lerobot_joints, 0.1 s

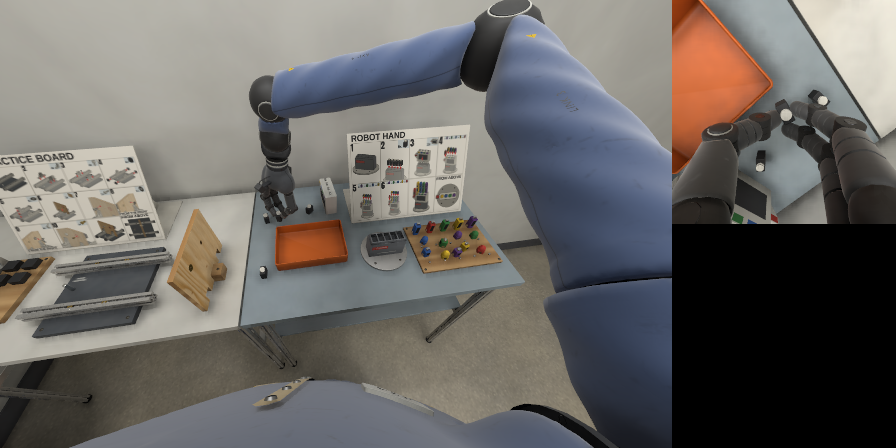R joints 103 2 -104 98 -68 13 127, 645 242 70, -5 12 -99, 50 86 8, 4, tips 0 -14 176, 15 16 178, -15 7 176. Torso joints 579. Base. Camera 135 6 612, 65 6 -75, 9 -100 0
{"j1.pos": 103.2, "j2.pos": 2.1, "j3.pos": -103.5, "j4.pos": 98.0, "j5.pos": -67.8, "j6.pos": 13.2, "j7.pos": 127.3, "grip.pos": 2, "thumb_x.pos": 0.0, "thumb_y.pos": -14.3, "thumb_z.pos": 175.6, "index_x.pos": 15.2, "index_y.pos": 16.2, "index_z.pos": 178.0, "middle_x.pos": -15.2, "middle_y.pos": 7.5, "middle_z.pos": 176.4, "t1.pos": 579.4, "forward.pos": 0.0, "left.pos": 0.0, "turn_left.pos": 0.0}

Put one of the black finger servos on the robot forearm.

{"j1.pos": 103.6, "j2.pos": 2.1, "j3.pos": -103.1, "j4.pos": 97.9, "j5.pos": -68.3, "j6.pos": 13.7, "j7.pos": 127.3, "grip.pos": 0, "thumb_x.pos": 0.0, "thumb_y.pos": -7.6, "thumb_z.pos": 172.7, "index_x.pos": 15.2, "index_y.pos": 7.5, "index_z.pos": 174.9, "middle_x.pos": -15.2, "middle_y.pos": 4.8, "middle_z.pos": 175.1, "t1.pos": 579.4, "forward.pos": 0.0, "left.pos": 0.0, "turn_left.pos": 0.0}
